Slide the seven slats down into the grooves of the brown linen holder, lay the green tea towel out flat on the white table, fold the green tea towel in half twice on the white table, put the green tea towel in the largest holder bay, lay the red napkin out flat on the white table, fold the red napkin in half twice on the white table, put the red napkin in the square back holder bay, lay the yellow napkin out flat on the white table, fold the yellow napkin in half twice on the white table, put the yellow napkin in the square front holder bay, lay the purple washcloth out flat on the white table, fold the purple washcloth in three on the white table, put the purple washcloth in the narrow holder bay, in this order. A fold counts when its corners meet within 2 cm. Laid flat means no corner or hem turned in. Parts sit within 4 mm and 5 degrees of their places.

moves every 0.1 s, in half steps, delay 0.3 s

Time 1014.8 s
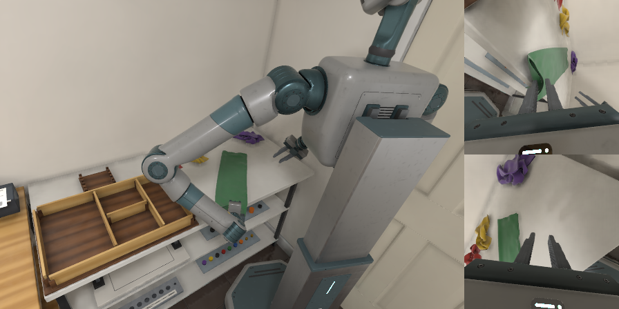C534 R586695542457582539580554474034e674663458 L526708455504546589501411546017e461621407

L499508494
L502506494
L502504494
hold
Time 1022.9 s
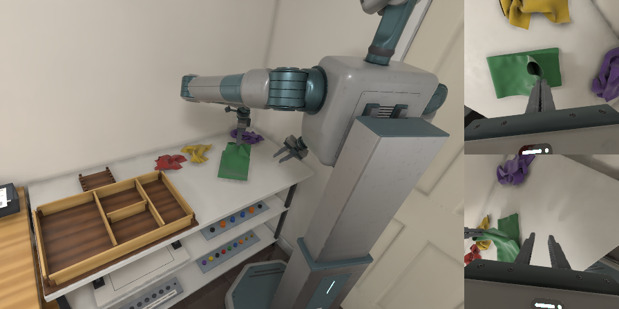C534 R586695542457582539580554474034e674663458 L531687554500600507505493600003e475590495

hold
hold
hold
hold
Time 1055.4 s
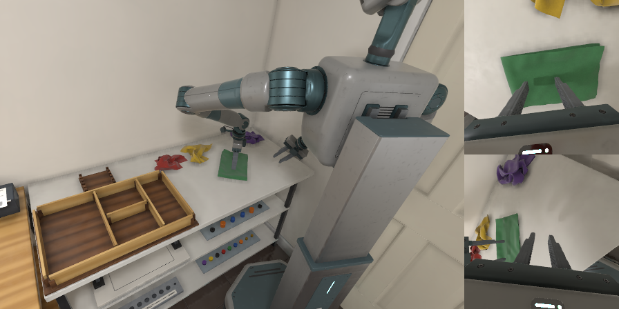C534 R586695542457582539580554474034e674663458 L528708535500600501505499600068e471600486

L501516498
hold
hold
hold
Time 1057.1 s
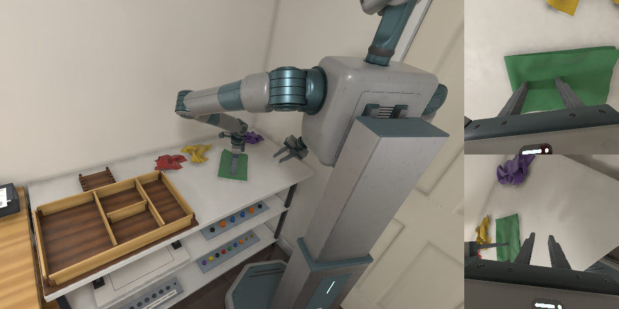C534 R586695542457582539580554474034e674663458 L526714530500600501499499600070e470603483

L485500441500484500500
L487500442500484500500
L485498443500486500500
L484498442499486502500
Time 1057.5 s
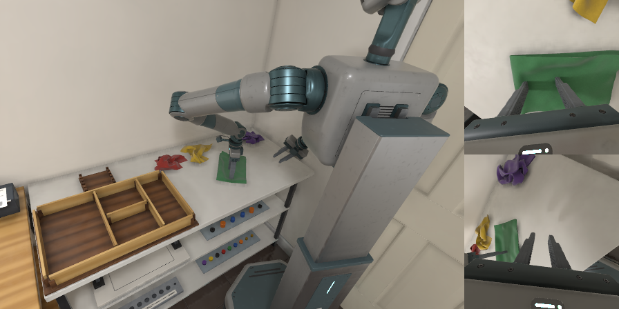C534 R586695542457582539580554474034e674662458 L524714520500600501491499600070e465603476

L485498441499486502500
L487498442500486500500
L487496442500484500500
L484498442500484500500
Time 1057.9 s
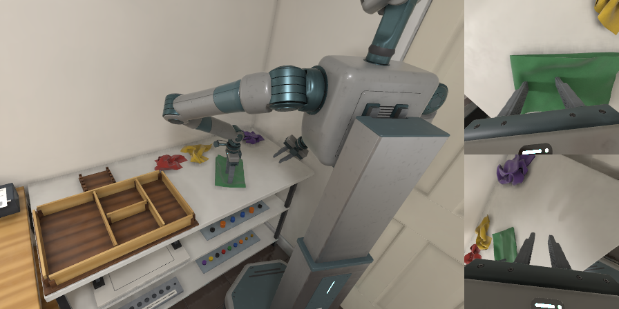C534 R586695542457582539580554474034e674662458 L521714512500600501483499599070e461603469

L485498443500486500500
L485498443500486500500
L485498443500486500500
L487498442500486500500
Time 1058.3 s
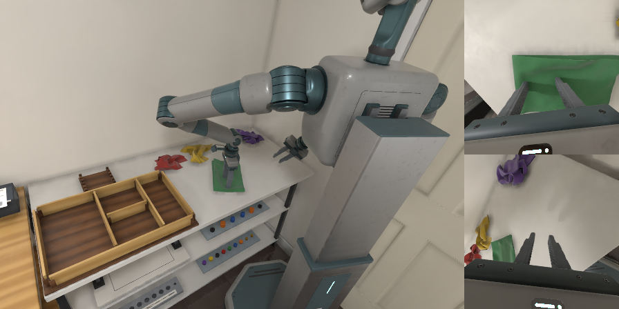C534 R586695542457582539580554474034e674662458 L519714502499600500474499597070e457603462

L485498441500486500500e481490463
L485498441500486500500
L482500441500484500500
L485500441499484502500
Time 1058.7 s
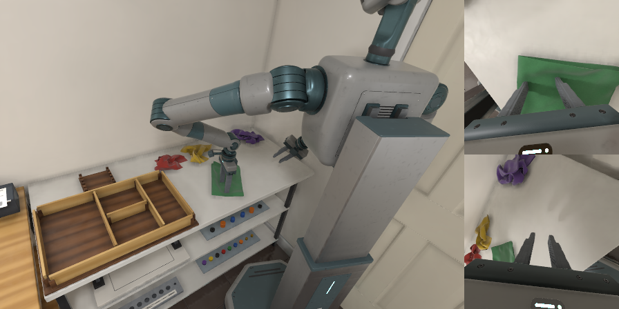C534 R586695542457582539580554474034e674662458 L515714492499600500465499594070e454602454

L484500442500486500500
L485500441500486500500
L484500442500486500500
L487498442500486500500
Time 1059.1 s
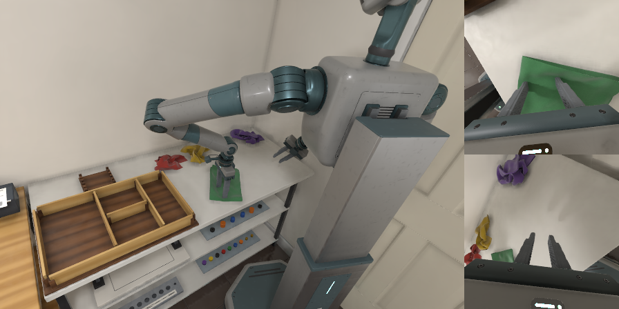C534 R586695542457582539580554474034e674663458 L513714483500600501458499591070e451601447

L485498443500486500500
L484498442500486500500
L485498443500484500500
L487498447499486502500
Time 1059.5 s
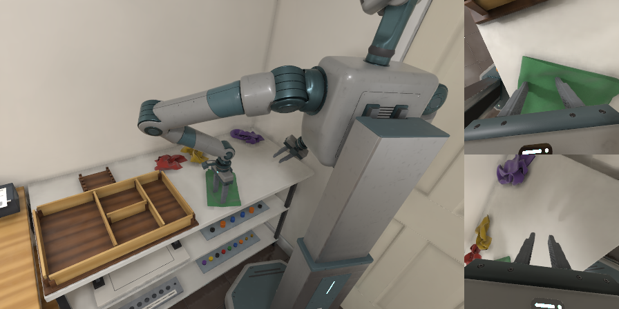C534 R586695542457582539580554474034e674663458 L510714473500600500450499586070e448599439

L490498454500488500500
L491498466500492500500
L494500475500494500500
L497500485
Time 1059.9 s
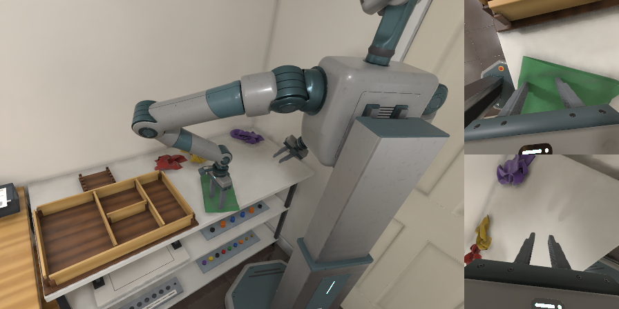C534 R586695542457582539580554474034e674663458 L507714463500600500442500582070e447597431

hold
hold
hold
hold
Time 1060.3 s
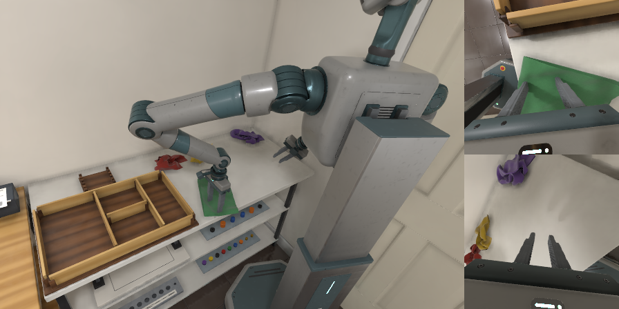C534 R586695542457582539580554474034e674663458 L506714459500600500439500579070e446595428

hold
hold
L503500500
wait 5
L501494498
L501486498
L500474497502500501500
L502466494505500504500
L507464488511502508500
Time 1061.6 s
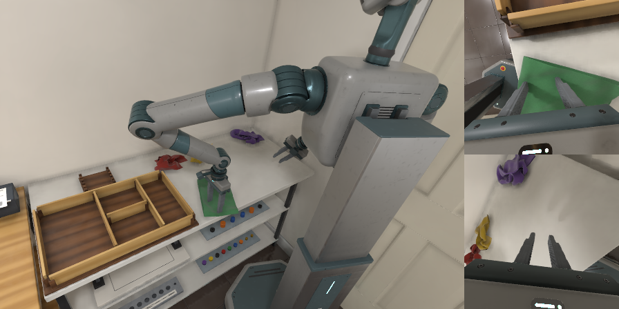C534 R586695542457582539580554474034e674663458 L506714458500600500439500579070e446595428

L512466481519502515500
L518470476527502521500
L522472471532502524500
L525472471536502525500e521552479
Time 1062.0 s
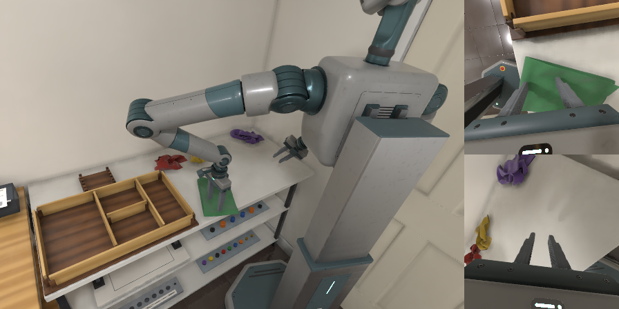C534 R586695542457582539580554474034e674663458 L506710458498600501439498579070e445593426

L525470471538502526500
L527472471538504526500
L527474468538504526503
L528484466538502526500
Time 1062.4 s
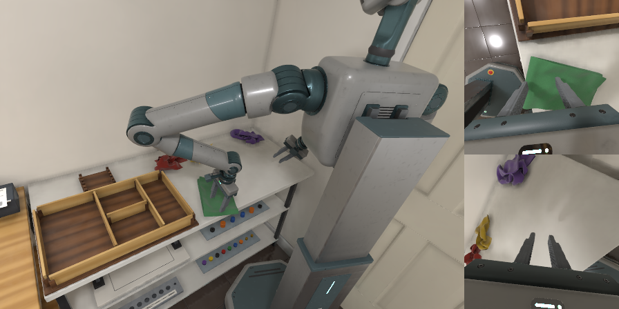C534 R586695542457582539580554474034e674663458 L509705453485597519442476578070e447599421

L528494463538502526492
L529504462539502525500
L529508459539504525500
L530512457537504524497e572576439
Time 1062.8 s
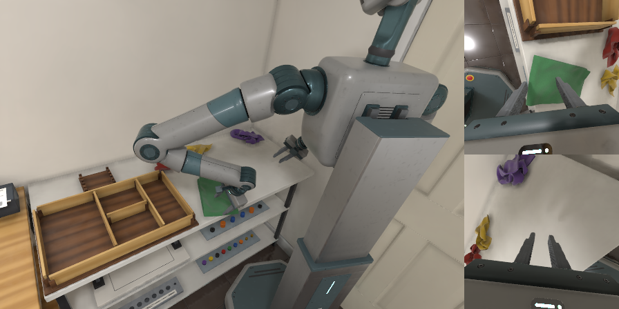C534 R586695542457582539580554474034e674663458 L513701448472588539449452571073e453611417

L530512457536504525495e573568427
L528516461535502524500e572558422
L522520464533502523500e570548428
L517530475528502519500e560538438
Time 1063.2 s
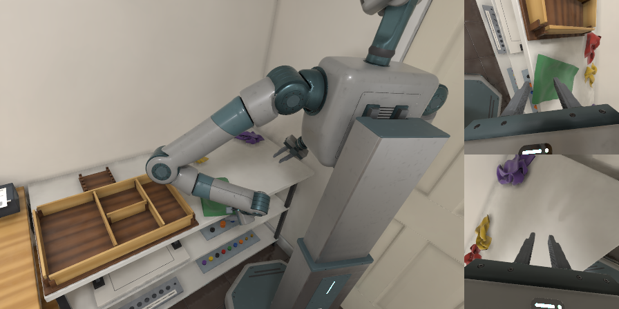C534 R586695542457582539580554474034e674663459 L517702442461572557459431559062e464625409

L511540486523504515500e553530447
L505548494519504512500e548524454
L501548498517502511500e544520458
L500540500513502510500e538518466
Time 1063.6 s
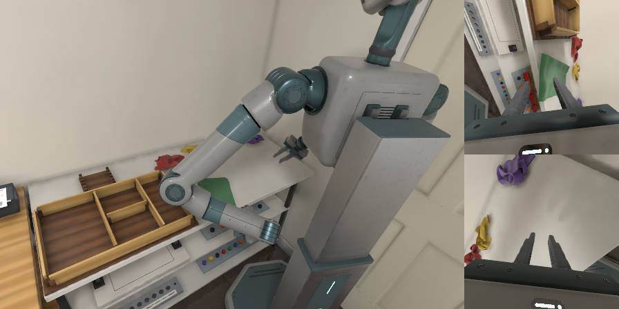C534 R586695542457582539580554474034e674663459 L521706436453554570470416544060e476634397

L501530498510502507500e529514475
L501518498e517506485
hold
hold
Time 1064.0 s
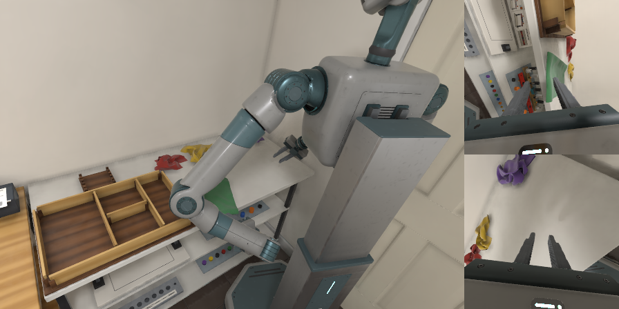C534 R586695542457582539580554474034e674663459 L521713436451543576476410536060e484638390

hold
L503498500
hold
hold
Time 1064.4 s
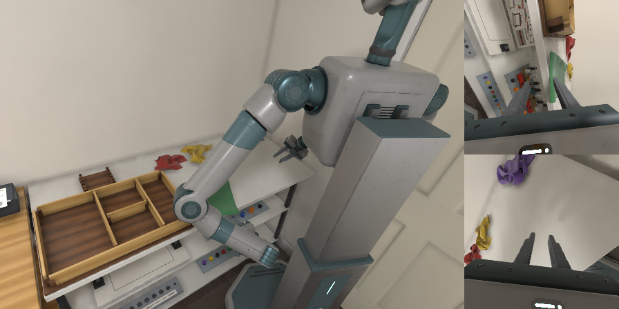C534 R586695542457582539580554474034e674663459 L521716436451540577479408533060e486639388

L507498508500502500503
L514496518500506500495e498498499
L524494531500512500500
L530494540500516500497
L533492545500518500500
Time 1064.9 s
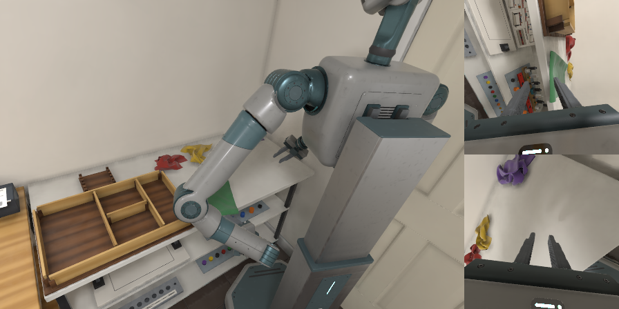C534 R586695542457582539580554474034e674663459 L522716437451540578479408534061e486639388

L534492548500518500500
L526492545501516498500
L515494539501512498500
L503494532
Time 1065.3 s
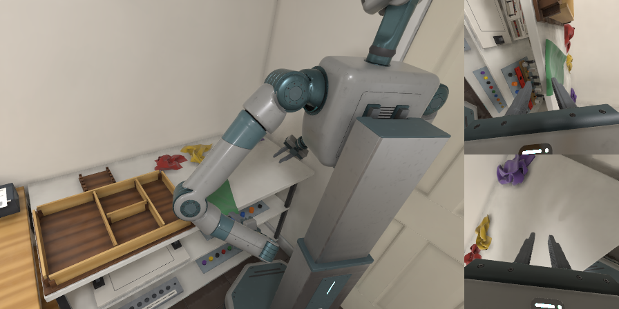C534 R586695542457582539580554474034e674663458 L526715444458540581482408536052e486639390

L497496528500502500503
L493496525
L492498527500500500494
L493496525
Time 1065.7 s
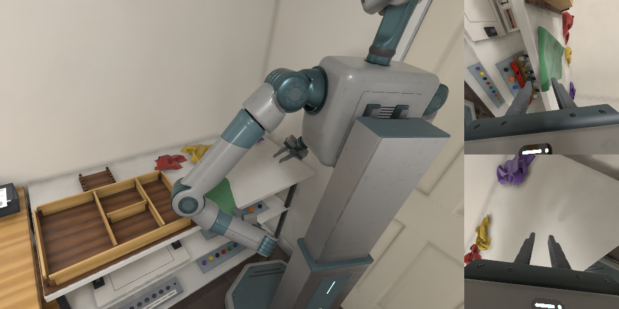C534 R586695542457582539580554474034e674663458 L528715450463540584483408536052e484639393

L493494522500500500484
L496490512
L499484504500500500493
L501484498
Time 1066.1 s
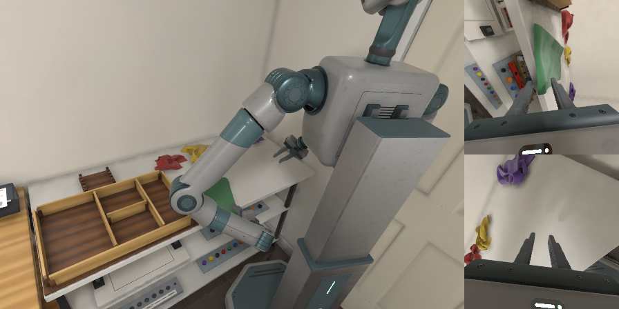C534 R586695542457582539580554474034e674663458 L527714455463540584483408537037e482638395

L502484497
hold
hold
hold
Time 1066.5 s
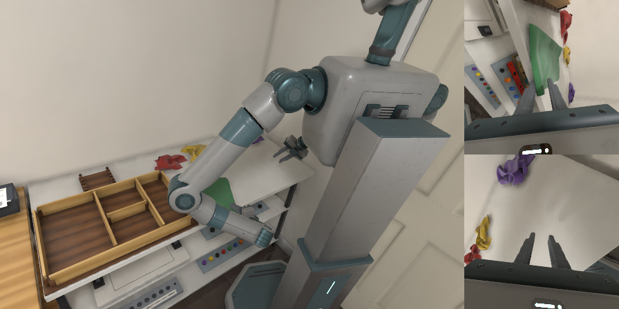C534 R586695542457582539580554474034e674663458 L526712456463541584483409537030e481637396

hold
L501502496502500501492
L503504492502500501484
L502508491
L504508491499502502494e502504504
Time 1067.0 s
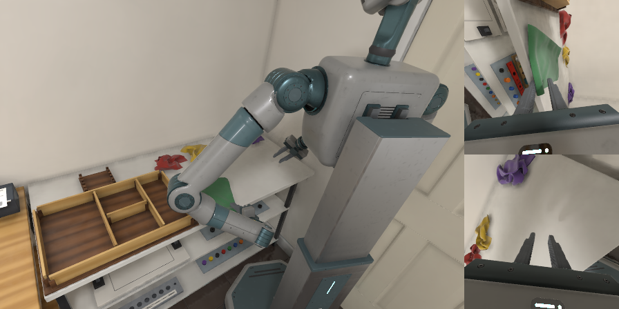C534 R586695542457582539580554474034e674663458 L526711456463540584483408537030e480637395

L502508491
L503508492499500502495
L502506494500500500500
L502504494
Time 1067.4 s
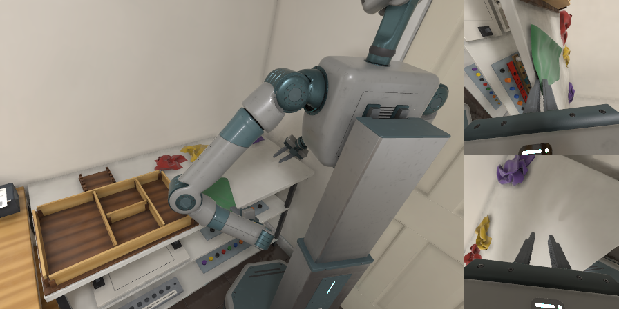C534 R586695542457582539580554474034e674663458 L526713455463540584484408536008e481638395

hold
hold
L502502497
hold
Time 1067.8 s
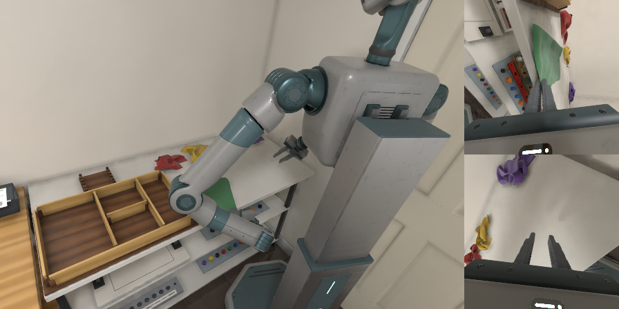C534 R586695542457582539580554474034e674663459 L526714454464540584484408536005e482638395

hold
L503502492
L503502490
L507502485
L507502480
L509502479
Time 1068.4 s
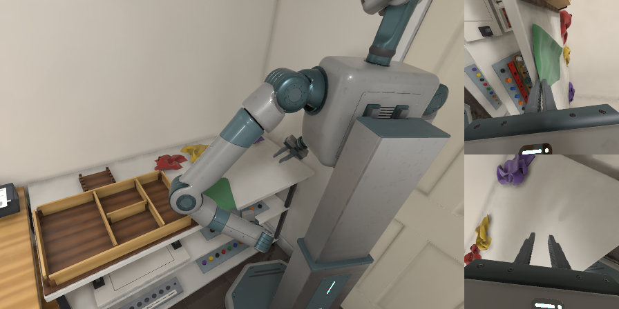C534 R586695542457582539580554474034e674663459 L526714454464539585484408536005e482638395

L509502479
L509502479
L507502480
L507502480498498499500
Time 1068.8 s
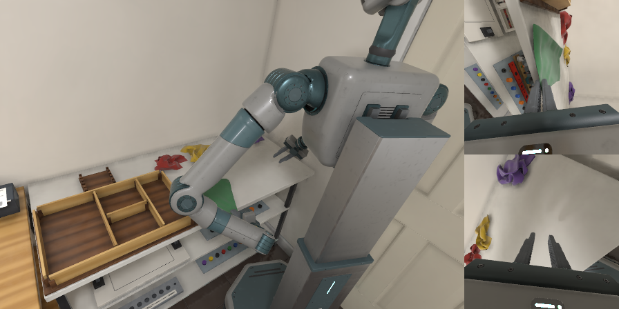C534 R586695542457582539580554474034e674663459 L527714451464539585484408536005e482638394

L507502480
L506500482
L505498486
L504498491
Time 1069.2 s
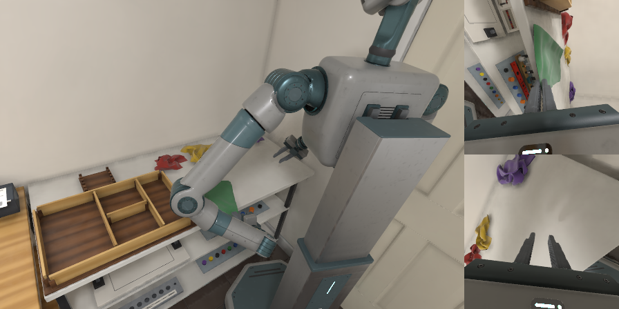C534 R586695542457582539580554474034e674663459 L528714449464540584484408537005e483639392

hold
hold
hold
L500498500500500500514
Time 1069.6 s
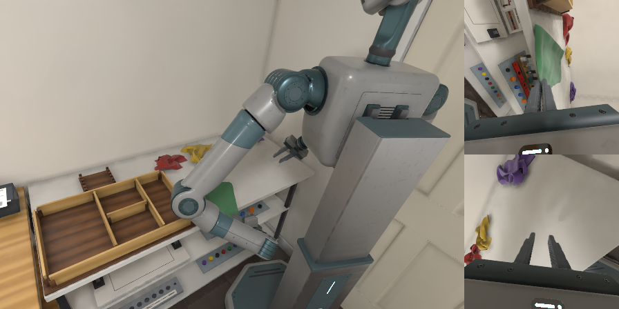C534 R586695542457582539580554474034e674663459 L529714446463540584484409537005e484639391

L500496500500500500512
L499496502
L499494502500500500511
L496494502
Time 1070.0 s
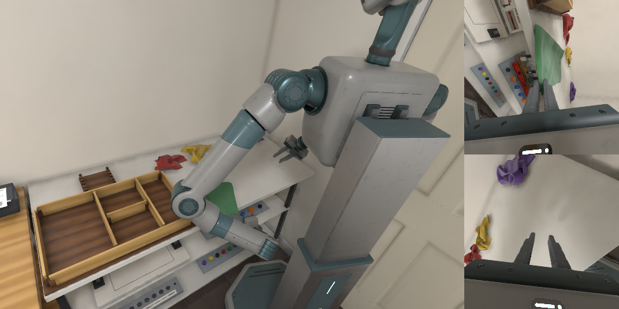C534 R586695542457582539580554474034e674663459 L529714446463540584484409537010e484639391

L496494502500502500510
L494496501
L488498499500504500508
L482502494500506500500
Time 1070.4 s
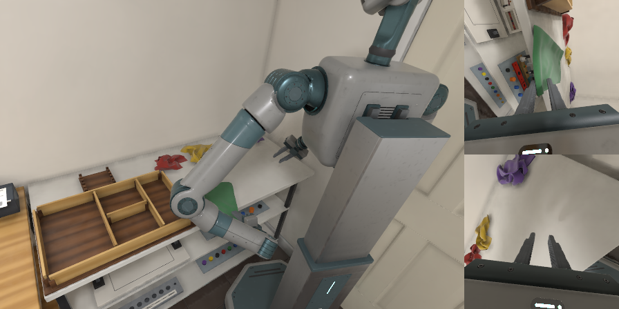C534 R586695542457582539580554474034e674663459 L528714446463541584483409537039e483638391

L476504492500510500507
L474506491500512500500e472480511
L472506491500512500500
L472506497500512500500
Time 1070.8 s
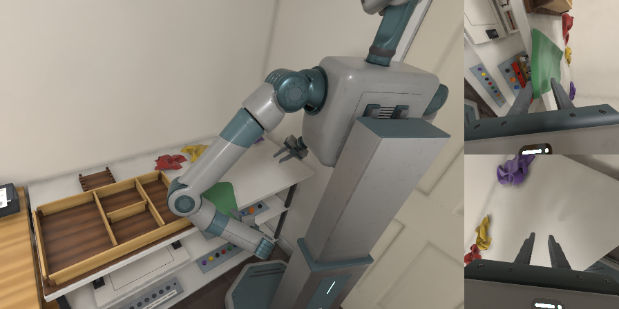C534 R586695542457582539580554474034e674663459 L526714446466541585484409538054e481637391

L473504502500510500500
L474500508500508500500
L476498509500508500503
L477496507500508500500
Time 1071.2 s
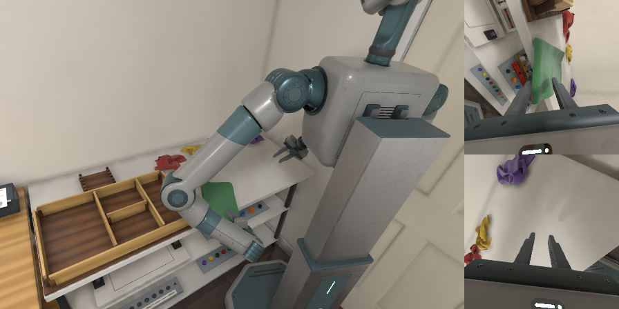C534 R586695542457582539580554474034e674663459 L521715445472541587487409539053e476633393

L480494507500508500482
L486490502
L493484500500502500475
L499482494
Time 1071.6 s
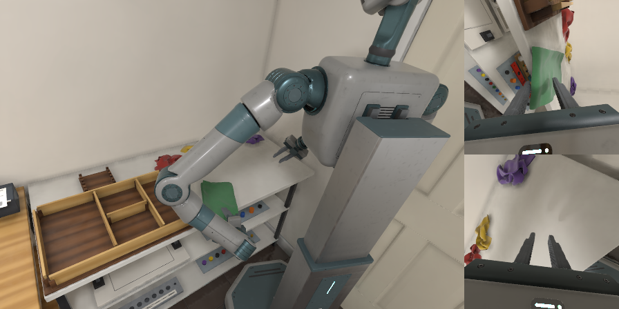C534 R586695542457582539580554474034e674663459 L517715447476541588489409539056e472629394

L502484494
hold
L502494497
hold
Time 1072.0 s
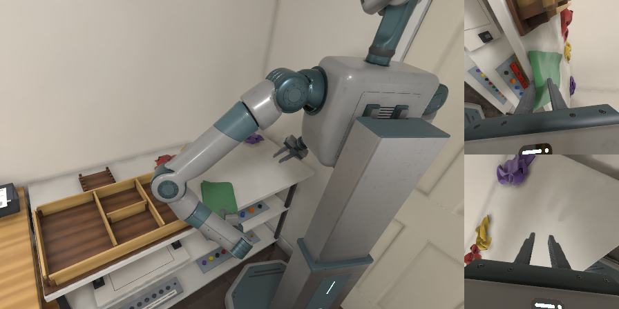C534 R586695542457582539580554474034e674663459 L515713447477541588489409539030e470627394

hold
L502500497502500501492
L502502497502502501484
L504506495
L502506494500500503494
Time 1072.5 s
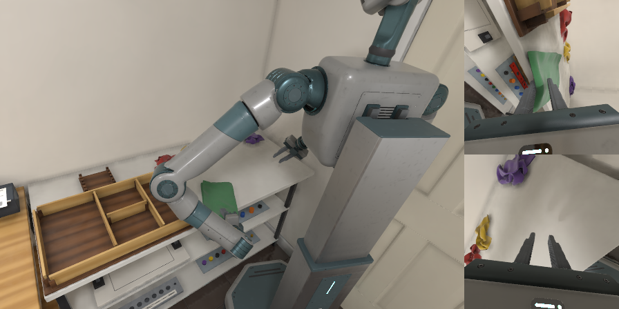C534 R586695542457582539580554474034e674663459 L515712446477541588489409539030e469626394

L502506494
L504506495502500501494
L504504495500500500494
L504504495500500500495
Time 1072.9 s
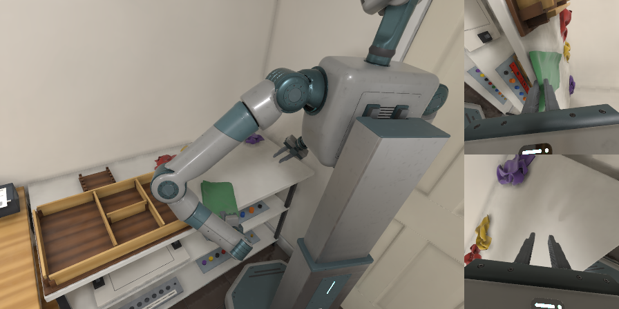C534 R586695542457582539580554474034e674663459 L515713446478540589490408539012e470627394

L502502494500500500495
hold
L502500497
hold
